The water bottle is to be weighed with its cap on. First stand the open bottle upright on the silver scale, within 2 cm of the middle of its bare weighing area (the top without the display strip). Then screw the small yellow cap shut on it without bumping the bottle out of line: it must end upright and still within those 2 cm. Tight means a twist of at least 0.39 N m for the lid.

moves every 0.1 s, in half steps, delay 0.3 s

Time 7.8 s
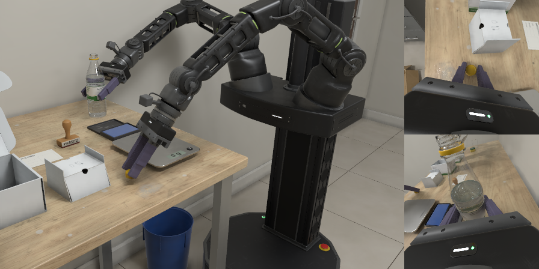C523 R414613581458543420412501547061e496550693 L461629480450582471450500587030e559528534

L503488499
R503494499
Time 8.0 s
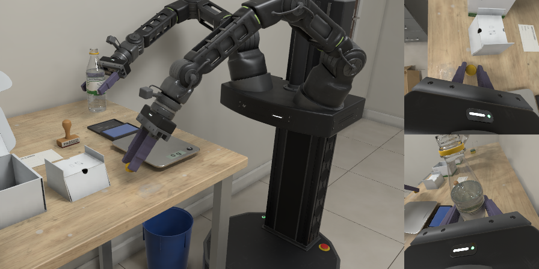C523 R414607581457543420412500547060e497547693 L462623480450582471450500587030e561526534

hold
hold
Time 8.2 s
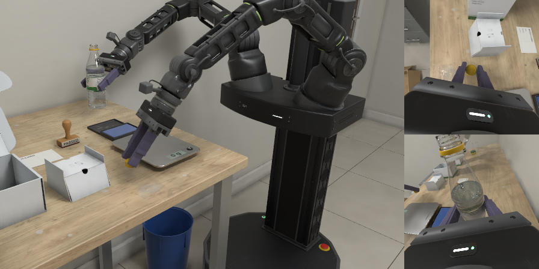C523 R415604581457543420412500547060e498545693 L462621480451582471450500587030e561525535

hold
hold
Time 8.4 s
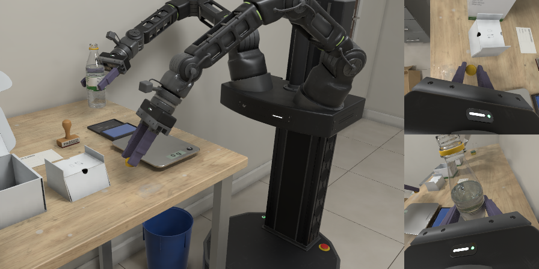C523 R414604581457542420412500547060e498545693 L461620479451582471450500587030e562525534

R518496485500498500500 L504480509500496500500
R535494467500494500500 L504458516500490500500
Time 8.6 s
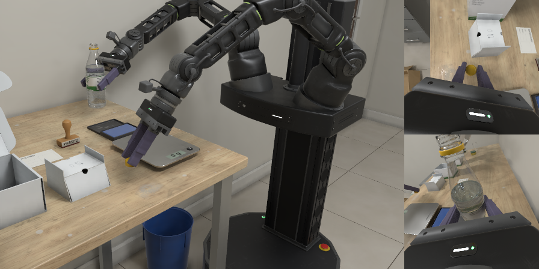C523 R414604580457542420412500547060e498545693 L461620480451582471450500587030e562525534

R552494449500490500500 L507440525500486500500
R566494434500486500500 L509432528500482500500
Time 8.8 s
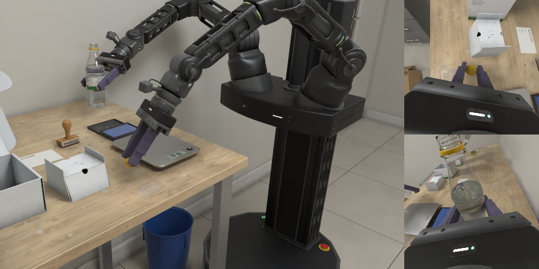C523 R414604580457542420412500547060e498545693 L461621480451582471450500587030e562525534

R574494425500484500500 L510428531500480500500
R577496419500482500500 L510428531500482500500
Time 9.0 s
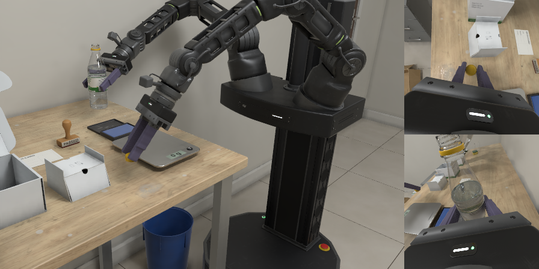C523 R418604577459542419411500545060e497544692 L462616481451582470447500585030e562522538

R579496419500482500500 L508426530500482500500
R579496419500484500500 L507426532498482499500
